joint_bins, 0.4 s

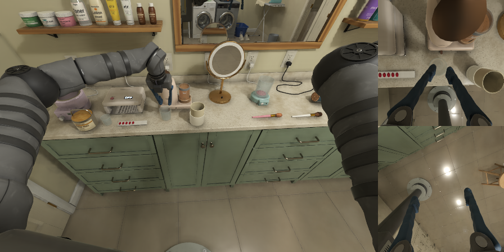R joints 101 -8 68 106 18 140 22, 351 -531 309, 0 0 -100, 0 -100 0, 124. L joints 94 37 -96 81 -125 90 -157, 685 232 117, 29 1 -96, 7 -100 1, 28. Camera 100 14 568, 69 12 -71, 17 -99 0

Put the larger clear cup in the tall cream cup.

128 128 128 128 128 128 128 255 122 129 130 128 126 124 129 0
